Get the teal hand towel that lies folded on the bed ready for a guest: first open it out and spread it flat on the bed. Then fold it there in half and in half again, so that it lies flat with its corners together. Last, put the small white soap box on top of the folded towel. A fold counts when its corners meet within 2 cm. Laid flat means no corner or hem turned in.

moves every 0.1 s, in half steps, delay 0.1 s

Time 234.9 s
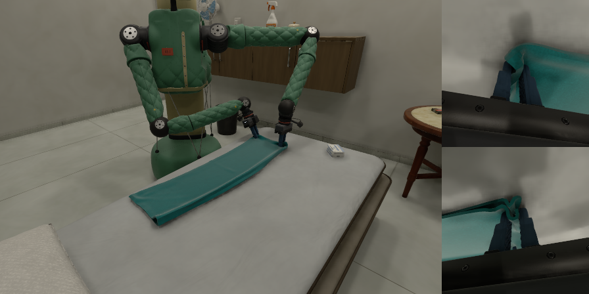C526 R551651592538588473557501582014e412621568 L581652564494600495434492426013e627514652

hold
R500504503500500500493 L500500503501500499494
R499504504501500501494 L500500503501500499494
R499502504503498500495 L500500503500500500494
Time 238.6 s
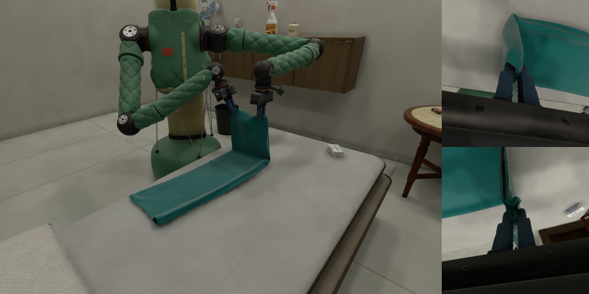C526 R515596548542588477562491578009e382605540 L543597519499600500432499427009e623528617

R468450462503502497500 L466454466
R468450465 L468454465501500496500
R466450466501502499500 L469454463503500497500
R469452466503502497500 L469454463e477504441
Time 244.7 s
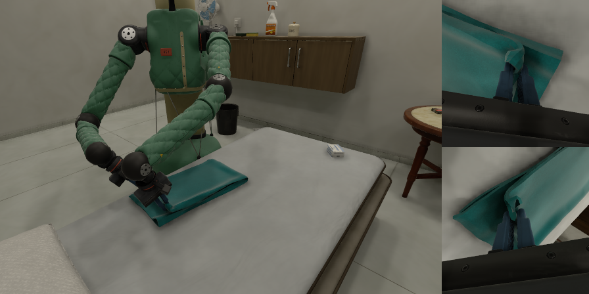C526 R421643455567574506559442556008e319610560 L448644425523593527431536437008e496557517

R496496493 L496496493
R497496494 L497496494
hold
hold
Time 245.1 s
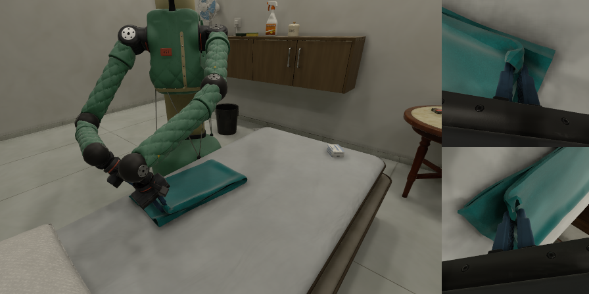C526 R420643453567574506560442555008e319610559 L447644423523593527431536437008e491556517

hold
R501498501500502500539 L500496503500500500540
L500496503500500500540
R499496501500500500500 L500496503500500500540
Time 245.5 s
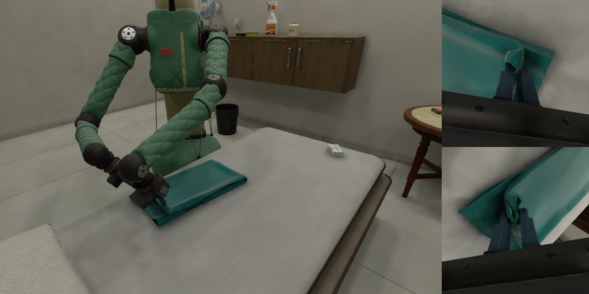C526 R420643453567574505560442555026e319610559 L447644422523593527431536437008e491556517

L501496504500500500540
R501496501 L501496504500500500521
hold
hold
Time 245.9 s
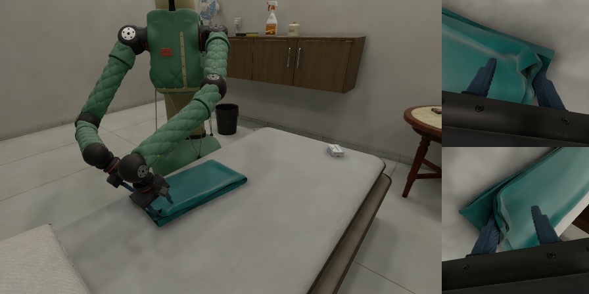C526 R420643453567574505560442555047e319610559 L447644422524593527431536437055e491556517

hold
R497496494 L496496499497500503500
R493496487 L490496493496500504500
R486494480 L483496489493500507500
R482492476 L479492484489502508500
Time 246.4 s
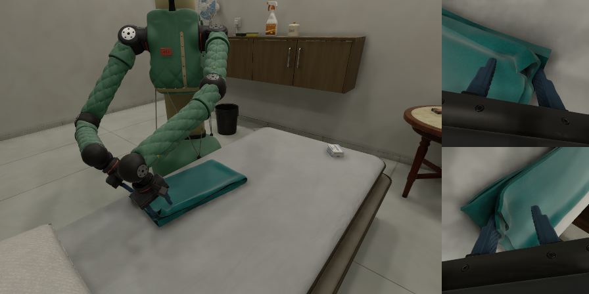C526 R419643452567574505560442555047e319609558 L446644421522594526431534436055e490556516

R477488477 L482486479486502511500
R477482483 L484478476484500516500
R482472496 L494470483486500514500
R486464506 L506464489490500510500e520488497
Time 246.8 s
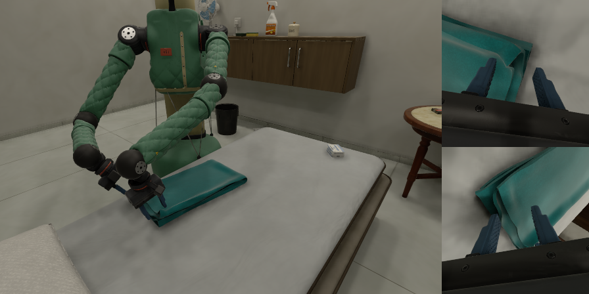C526 R415641447567574505560442555047e319607556 L442642416514598517428522434055e492555516

R490470510493498501500 L513460496493498507500
R493480510486496503500 L517464500494498506500
R496490510482496504500 L521474501494498506500
R496496507476496504500 L523478500496496504500
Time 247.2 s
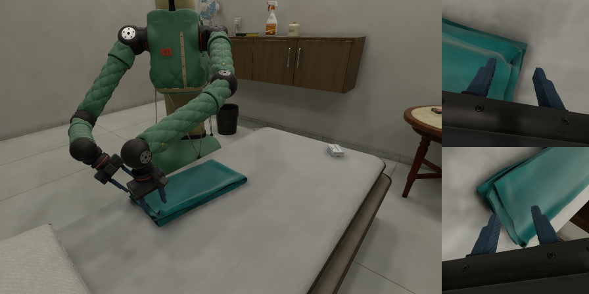C526 R412636449566575502560445559047e314606557 L444635415509599510427513433055e503552516

R497500506476494504500 L527480501496496504500
R497500506476494504500 L530480501496496504500
R500496506476496504500 L537482503497496503500
R499498507476496504500 L537484506497496503500
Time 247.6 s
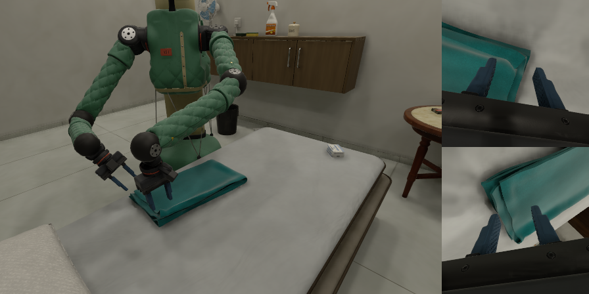C526 R411636450564576491559459570047e310607561 L450631414505600507429509430055e513551517

R497500506475494506500 L542486506496496504500
R499498504476494504500 L542488509496496504500
R500498503480496503500 L541488510e530500510
R497500503480496503500 L542490511497498503500e531500509
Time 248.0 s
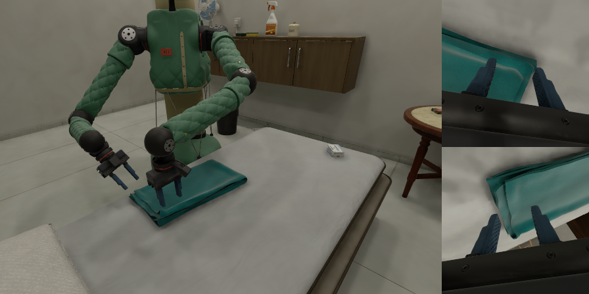C526 R411636450562576480557474578047e307608565 L458628415503600504431505428055e524551519

R497500503482496504500 L542492511497498503500
R499500504482496504500 L544494513497496503500
R500500503483498503500 L544494510
R500500503483498503500 L542494509499498501500
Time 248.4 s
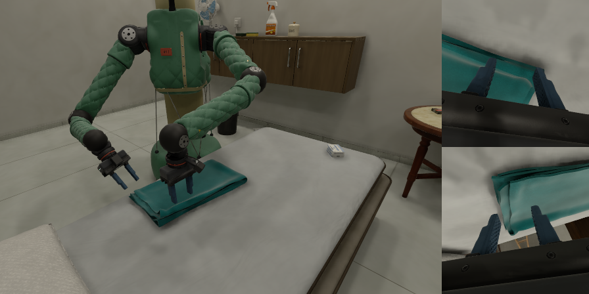C526 R410637451561574472555485582047e304609569 L466627417501600503432503427055e534551522

R501500501486496503500 L537494509497498503500
R500500500486496503500 L535496510
R501498501490498501500 L527498510499498501500
R501498501493500501500 L518498507
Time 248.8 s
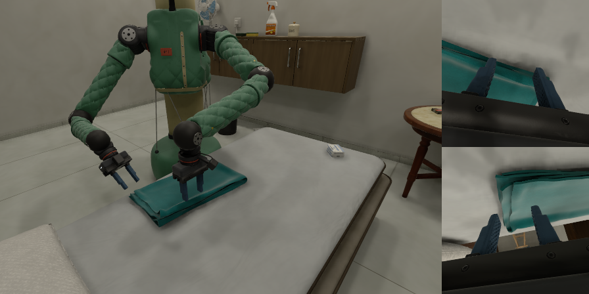C526 R410637451560572464553498585047e303610572 L475626419500600501433500425055e543551525

hold
hold
hold
hold
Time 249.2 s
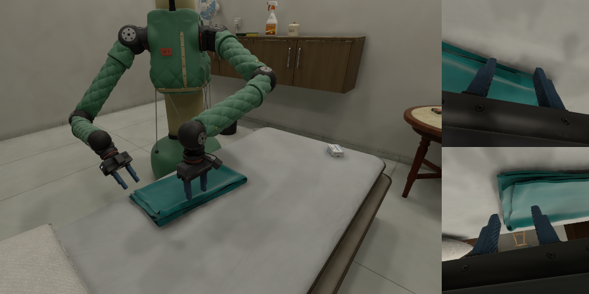C526 R410638451560571462553501585047e303610573 L478627420499600500434500425055e545551526

hold
L503496503
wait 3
R503498500504502501507
R507500499508502503500
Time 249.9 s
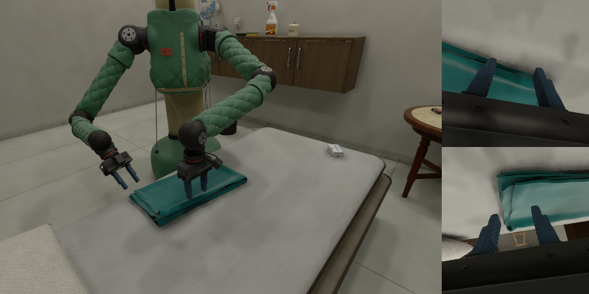C526 R410638451559571463553500585047e303610573 L478627420499600500434500425055e545551526

R510500496513504507500
R508500494517506508500
R508504492518508510500
R508510494521508510500
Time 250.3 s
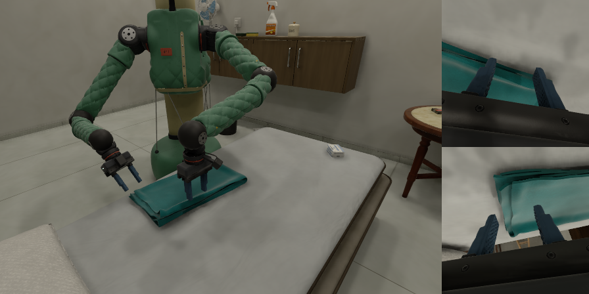C526 R412639450555578469556494582054e306609568 L478627420499600500434500425055e545551526

R508508497521508510500
R506510500523508511500
R504512501523508511500
R503514503521508510500
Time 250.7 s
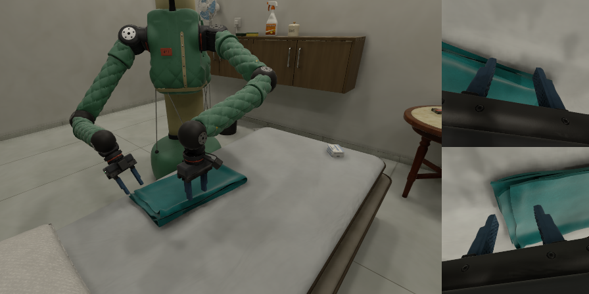C526 R414642449547586479562485577054e311607561 L478627420499600500434500425055e545551526

R503516500513506507500
R501522501
R503524503
R501522501
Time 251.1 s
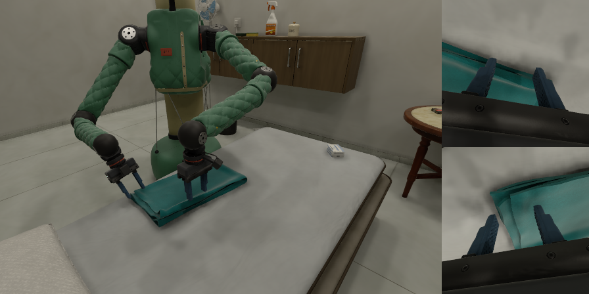C526 R414647449542589485566482573054e315607558 L478627420499600500434500425055e545551526

R501516501
R500510503
hold
R500500500
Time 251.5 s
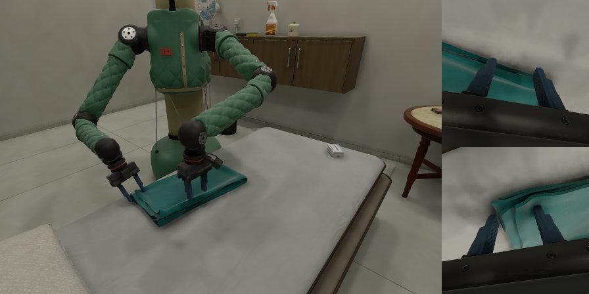C526 R414650449542589485566482573054e316608559 L478627420499600500434500425055e545551526

R500498500
hold
R500496500500500500500
R499496499
R497496497
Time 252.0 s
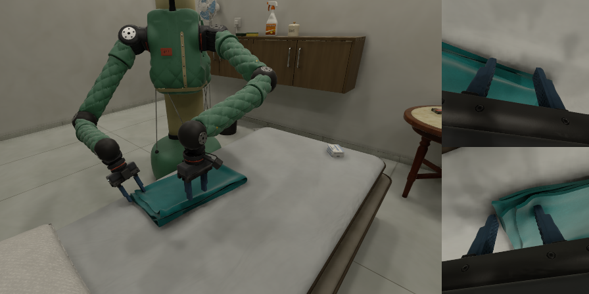C526 R414650449543589485566481573054e316608559 L478627420499600500434500425055e545551526

R496498496
R494498494
R494496494
R493496493
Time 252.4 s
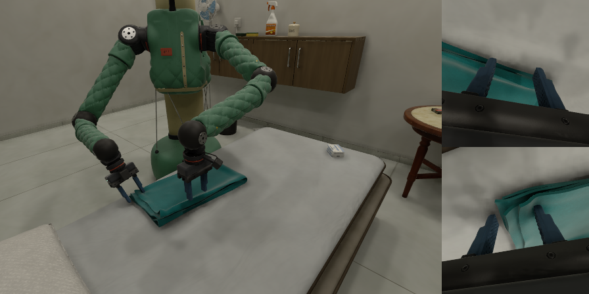C526 R413650448543589485565481573054e316608558 L478627420499600500434500425055e545551526

R494498492
R496498493
hold
hold
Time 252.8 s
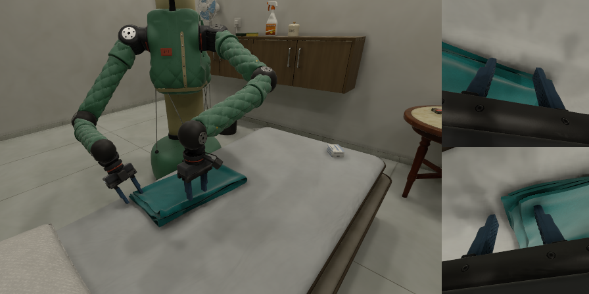C526 R412650446543589485565481573054e316607558 L478627420499600500434500425055e545551526

hold
R497496500
hold
R496496499
R494498497
